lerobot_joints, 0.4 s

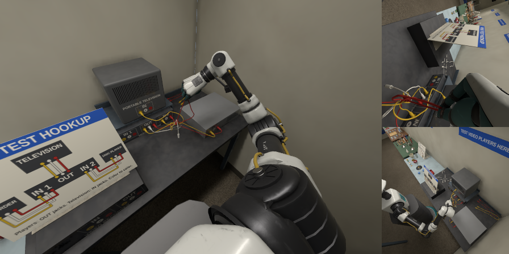R joints 34 58 101 97 -90 -81, 504 -378 302, 54 4 -84, -6 100 0, 0, tips 15 43 125, 17 52 126, 7 45 63, -10 43 56, -22 42 51. Torso joints 366. Base. Head -38 45. Camera 68 -56 668, 53 -43 -73, -62 -79 1
{"j1.pos": 34.3, "j2.pos": 57.8, "j3.pos": 101.0, "j4.pos": 96.8, "j5.pos": -90.3, "j6.pos": -81.3, "grip.pos": 0, "thumb_x.pos": 15.0, "thumb_y.pos": 42.9, "thumb_z.pos": 125.4, "index_x.pos": 16.7, "index_y.pos": 51.9, "index_z.pos": 125.8, "middle_x.pos": 6.6, "middle_y.pos": 45.2, "middle_z.pos": 62.6, "ring_x.pos": -10.4, "ring_y.pos": 43.3, "ring_z.pos": 55.7, "little_x.pos": -21.8, "little_y.pos": 41.8, "little_z.pos": 51.2, "t1.pos": 366.1, "forward.pos": 0.0, "left.pos": 0.0, "turn_left.pos": 0.0, "pan.pos": -38.2, "tilt.pos": 45.2}

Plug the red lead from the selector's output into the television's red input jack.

{"j1.pos": 31.5, "j2.pos": 61.7, "j3.pos": 102.2, "j4.pos": 100.2, "j5.pos": -87.1, "j6.pos": -82.1, "grip.pos": 0, "thumb_x.pos": 16.8, "thumb_y.pos": 63.0, "thumb_z.pos": 117.7, "index_x.pos": 20.4, "index_y.pos": 31.3, "index_z.pos": 116.7, "middle_x.pos": 6.6, "middle_y.pos": 44.9, "middle_z.pos": 63.2, "ring_x.pos": -10.7, "ring_y.pos": 43.7, "ring_z.pos": 55.4, "little_x.pos": -21.1, "little_y.pos": 40.9, "little_z.pos": 51.6, "t1.pos": 366.2, "forward.pos": 0.0, "left.pos": 0.0, "turn_left.pos": 0.0, "pan.pos": -38.2, "tilt.pos": 45.3}
